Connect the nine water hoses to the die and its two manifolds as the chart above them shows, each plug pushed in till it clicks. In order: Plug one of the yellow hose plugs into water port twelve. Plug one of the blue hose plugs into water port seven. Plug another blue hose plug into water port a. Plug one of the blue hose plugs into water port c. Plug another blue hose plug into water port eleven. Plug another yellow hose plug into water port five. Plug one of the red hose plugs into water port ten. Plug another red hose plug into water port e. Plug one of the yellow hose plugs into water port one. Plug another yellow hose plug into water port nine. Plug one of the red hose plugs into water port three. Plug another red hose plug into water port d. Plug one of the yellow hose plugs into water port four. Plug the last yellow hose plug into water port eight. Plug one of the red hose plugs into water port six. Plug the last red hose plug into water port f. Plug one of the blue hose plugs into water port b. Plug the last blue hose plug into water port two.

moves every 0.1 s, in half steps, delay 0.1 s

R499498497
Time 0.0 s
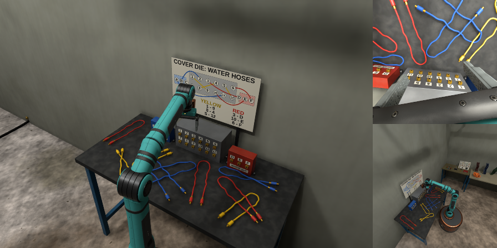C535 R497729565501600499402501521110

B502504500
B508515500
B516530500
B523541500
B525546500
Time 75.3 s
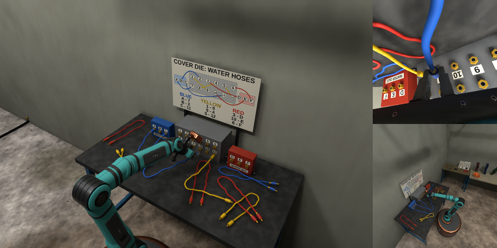C535 R515783574555570546435501576016

R540486508500458500500
R538504512500462500500
R531526514501470498500
R524542514
R514546512
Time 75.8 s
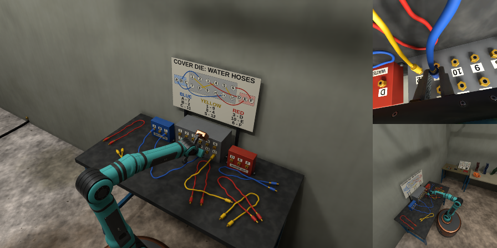C535 R523783577540570559417501556016

R509540508500498500500
R504526505
R501512503
hold
hold
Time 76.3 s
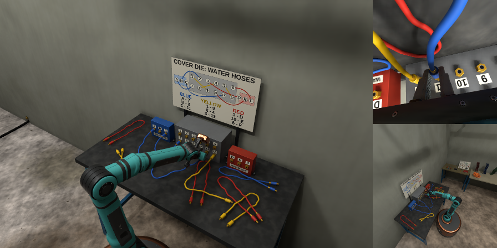C535 R525790578539570560416501555016

R498498499500498500500
hold
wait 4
R500498500
R502498504497500501500
R506498509
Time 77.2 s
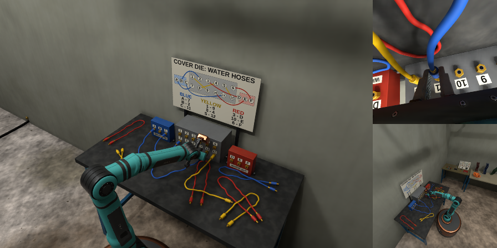C535 R525790579539570560416501554016

R506498512
R506498512
R506496512
R508496510
R508496510
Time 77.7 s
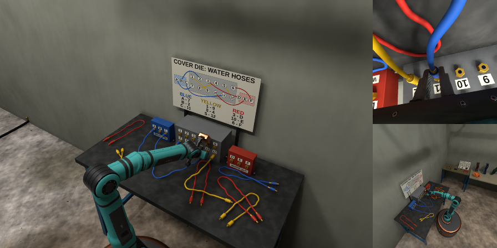C535 R526791581539571559416501554016

R508498510
R509498511
R509500511
R511500512
R510500514
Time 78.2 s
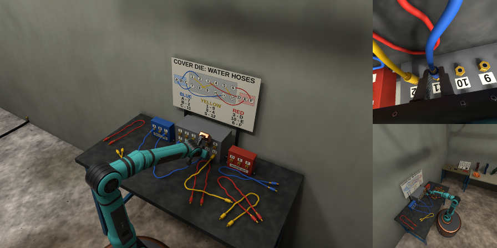C535 R527790583538571559416501554016

hold
R507500507
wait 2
R503500502
R501500498503502499519
R499500497
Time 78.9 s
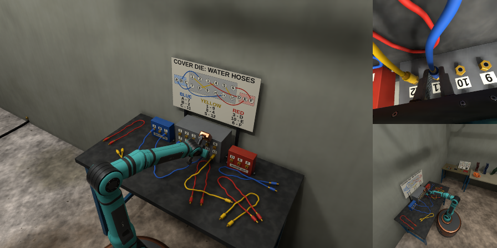C535 R528790584538571559416501554016

hold
hold
R496492495
R494478488
R491460477500502500500
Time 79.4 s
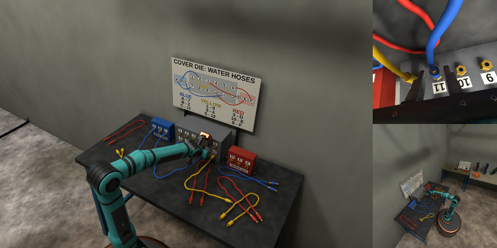C535 R528791584539571559416501555035

R495446451497516501500
R504446420496532502500
R518462396495550504500
R530482382495562504500
R538496378494570505500
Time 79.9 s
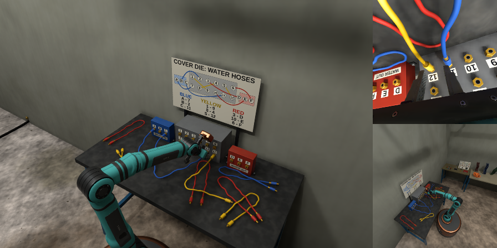C535 R529782570548573549428500570035

R540500375494572505500
R542500371495574507500
R544500370495574507500
R544500370495574507500
R541500370495574507500
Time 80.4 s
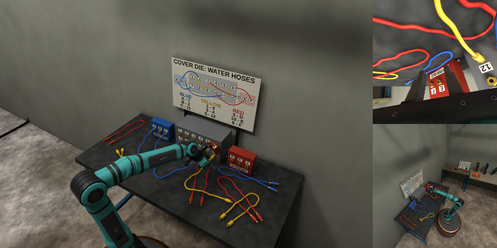C535 R539782540562577514478500597035

R541500370497574508500
R541500370497574508500
R540498372499572509500
R536502377500570507500
R532514393500562507500
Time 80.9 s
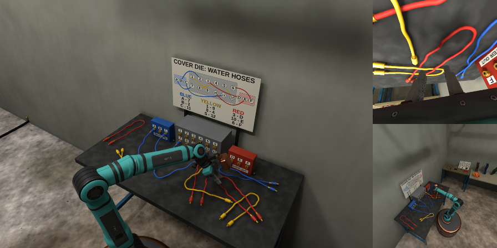C535 R546782516557581485525500597035

R526526413499550504500
R516536445499532504500
R508540471499516502500
R501530491
hold
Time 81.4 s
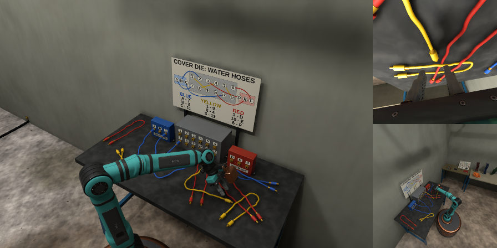C535 R551788502549582471551501586035

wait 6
R497498498
hold
hold
R505512496500498500503
R510524492500496500500
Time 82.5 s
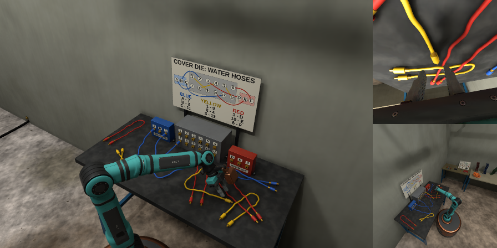C535 R551790501549582470551501586037

R514538490500494500497
R514542490500494500500
R510542492500494500500
R506536495
R502528497
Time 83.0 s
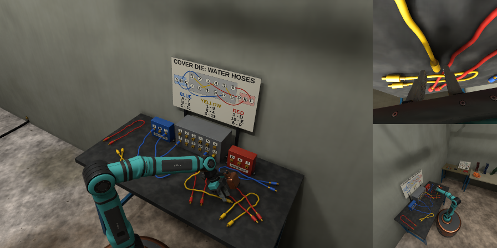C535 R553798500549582472547501588034

R499522497
R498514499
R498506499
hold
R498498499500500500466
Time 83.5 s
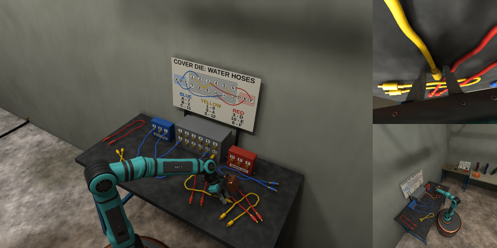C535 R554803500550582472547501588034

hold
hold
hold
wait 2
R498478499
R497456505501498498500
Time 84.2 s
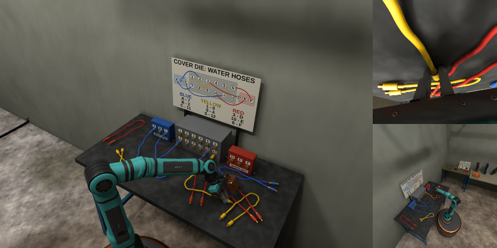C535 R554803500550582472547501588016

R487430525501484498500
R476420552501468498500
R464424580501450498500
R456436599499440497500
R453448611501434498500
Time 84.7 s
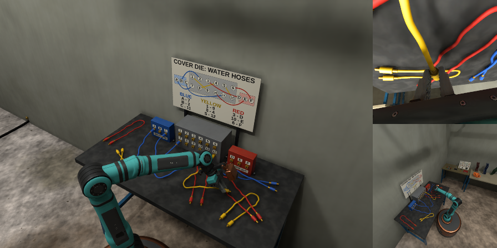C535 R550789509555582482529501596016

R449454616501432498500
R448458617503432499500
R446462618503432499500
R446464621503432499500
R446462621503430499500
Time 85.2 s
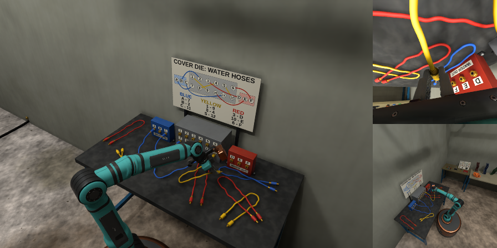C535 R540780535557581510480502598016

R446458621503430499500
R446454618503430499500
R445450612503432499500
R446448606503434499500
R452462598504440501500
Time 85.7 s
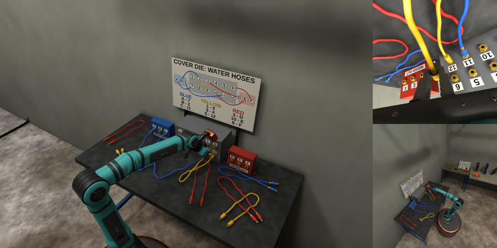C535 R529771560546581537436502577016

R459482588504448501500
R475512568504464501500
R488536545502480501500
R500544524
R504538512
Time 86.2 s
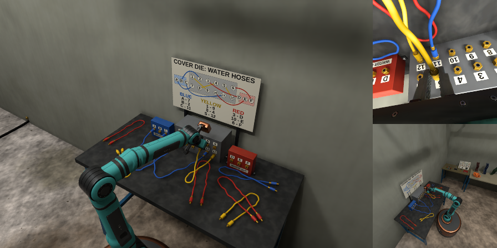C535 R523771576533580550416501555016

R502522504
hold
hold
hold
R498498499
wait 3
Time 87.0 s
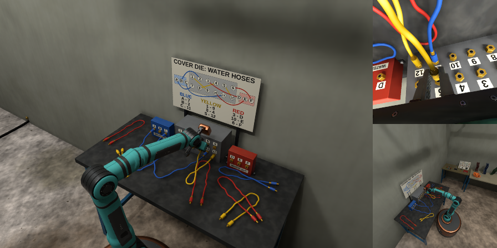C535 R523776577533580550416501554016

R501498503
R504498505
R506498509
R506496509
R505496511
R505496511501500498500
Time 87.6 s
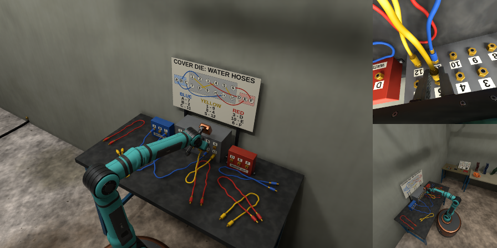C535 R525776579533580550416501554016

R505496511
R506496509
R506496509
R506498512
R508498513
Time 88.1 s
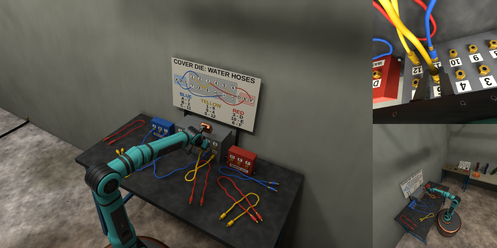C535 R526775581533580550416501554016

R508498513
R508498513
hold
hold
hold
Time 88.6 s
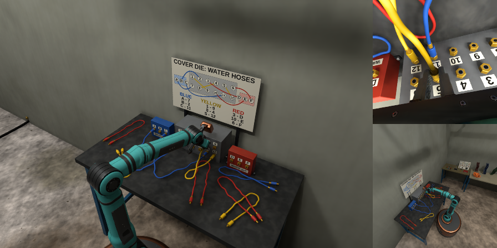C535 R527775583533580550416501554016

hold
R500498500
R498498499503500499519
R498498496
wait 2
R496494495
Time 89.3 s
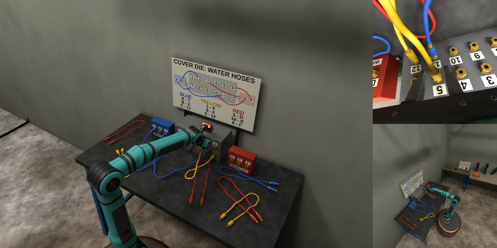C535 R527776583533580550416501554035

R492478490
R488460479500504500500
R487446459500520500500
R489448439501540498500
R494462428501558498500
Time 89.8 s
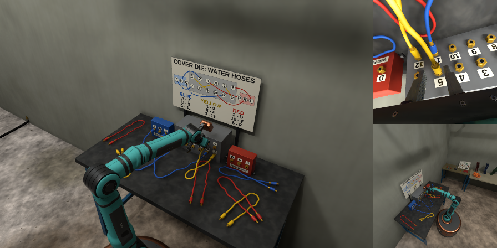C535 R525769577538580547422501562035

R499480427502570497500
R504494427502574497500
R504504427499576497500
R502506426499576497500
R499508427499576497500
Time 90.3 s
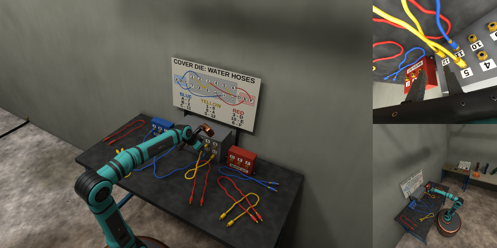C535 R526767563556579526458500591035

R499510427501576496500
R498512426498576496500
R497512427498576496500
R495512426497576498500
R492512427497576498500
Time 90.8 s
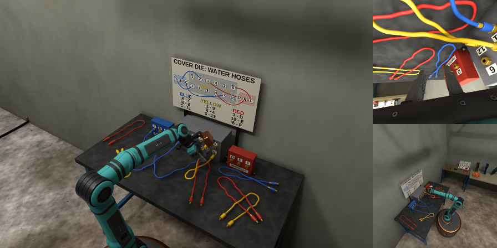C535 R525769547563577492512500599035

R491514426497578498500
R491514426497578498500
R491516426497576498500
R491516426497576498500
R491518426496576499500
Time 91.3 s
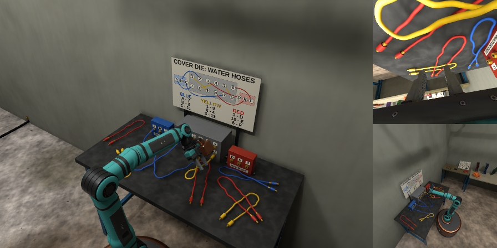C535 R523772531550576459563500578035

R489520427496576499500
R489520427496576499500
R489520427497578501500
R491522426496578502500
R492526427496576502500
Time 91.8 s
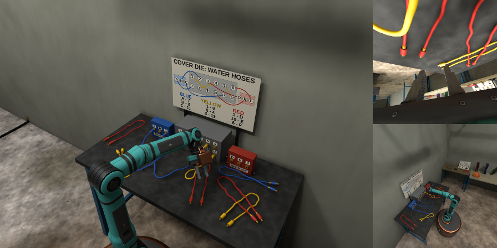C535 R521777516522575438595500532035

R491532428494574501500
R490540437494566501500
R490546447492554502500
R494548467491536503500
R497544483491518503500
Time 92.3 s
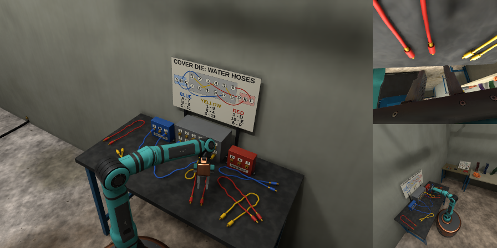C535 R519785502489573432599500485035

R497530493493506503500
hold
hold
hold
R497512491
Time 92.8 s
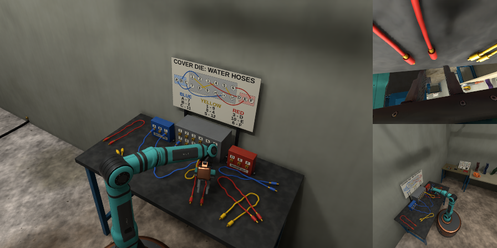C535 R519790501485570430598501480035

R497526483
R496538478
R495542479
R496540485
R497536491
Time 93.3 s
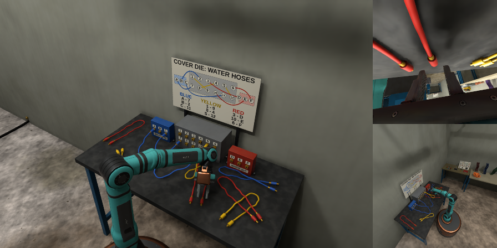C535 R519796498485570430598501480035

R499530494
R498524496
R497514498
hold
hold
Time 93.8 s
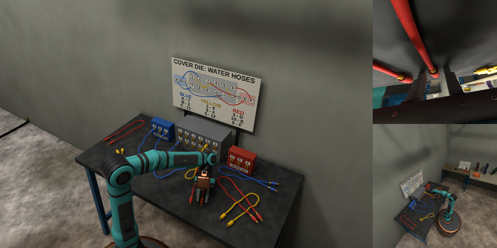C535 R518802497485570430598501480035

R498498499500500500465
hold
hold
R498498499
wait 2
R498478499
R498454499498498499500
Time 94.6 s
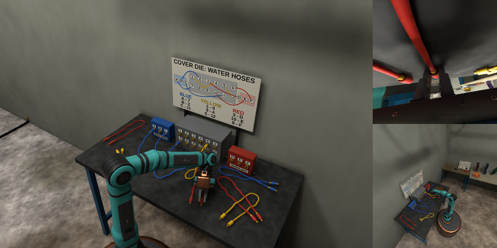C535 R518802497485570430598501480016

R498420499498490499500
R498392499493480500500
R498368499490468500500
R499356497486458500500
R500348500484450499500
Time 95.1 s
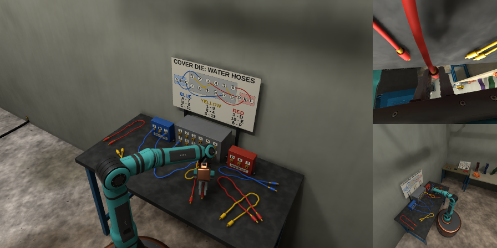C535 R519786497492568427599501490016

R500346500482448498500
R501348503482446498500
R501348503483448496500
R499348504485448494500
R499346504484448491500
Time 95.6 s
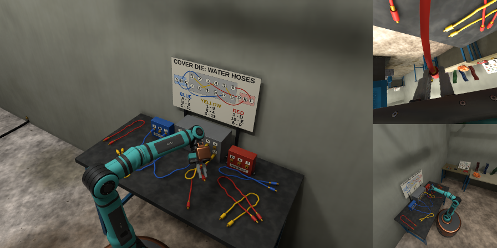C535 R520754498521559422596501527016

R501346506484446491500
R501346506485446490500
R504348505485446490500
R505348506486446488500
R507348507487448487500
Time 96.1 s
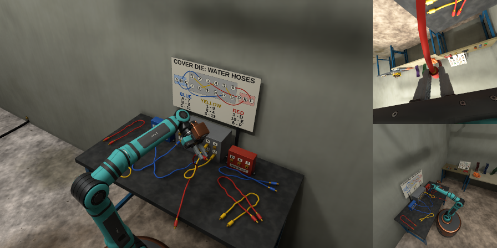C535 R520722500553549430579501561016

R504346508490448486500
R502346508490448486500
R502346508491448484500
R501346506491450484500
R502346504494452484500
